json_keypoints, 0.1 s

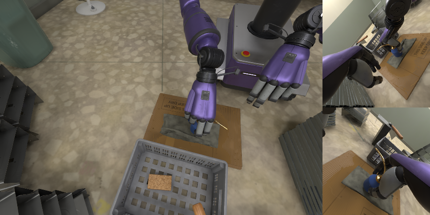R 675 -279 100, 5 1 -100, 99 9 5, 67, tips 26 32 218, 41 125 219, 11 127 219, -18 75 98, -39 74 89. L 540 -60 236, 17 4 -99, -92 37 -14, 32, tips 26 -53 218, 41 -111 220, 11 -112 219, -17 -70 115, -37 -68 104. Camera 1058 -383 803, -51 -15 -85, -27 96 0
{"right": {"points": [668.9, -279.3, 219.4, 631.7, -282.4, 97.3, 718.6, -274.7, 101.8], "thumb": [26.2, 32.3, 217.7], "index": [41.2, 124.6, 218.7], "middle": [10.6, 127.1, 218.8], "ring": [-17.9, 74.8, 97.7], "little": [-38.8, 73.5, 88.9]}, "left": {"points": [519.5, -65.1, 354.3, 515.5, -50.5, 232.4, 563.7, -70.0, 239.7], "thumb": [26.4, -52.7, 217.7], "index": [41.3, -111.1, 219.5], "middle": [10.7, -111.6, 219.0], "ring": [-17.2, -70.2, 115.2], "little": [-37.5, -68.4, 104.2]}}

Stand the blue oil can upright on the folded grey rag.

{"right": {"points": [669.3, -279.4, 215.4, 639.2, -281.9, 93.7, 711.6, -275.4, 97.5], "thumb": [27.5, 54.3, 213.8], "index": [40.0, 114.9, 216.8], "middle": [10.1, 114.8, 215.5], "ring": [-18.2, 75.4, 96.9], "little": [-38.0, 73.4, 89.1]}, "left": {"points": [519.3, -65.1, 354.2, 515.2, -50.4, 232.3, 563.5, -69.9, 239.7], "thumb": [26.6, -53.1, 217.7], "ring": [-17.2, -70.2, 115.4], "little": [-37.0, -68.4, 104.1]}}
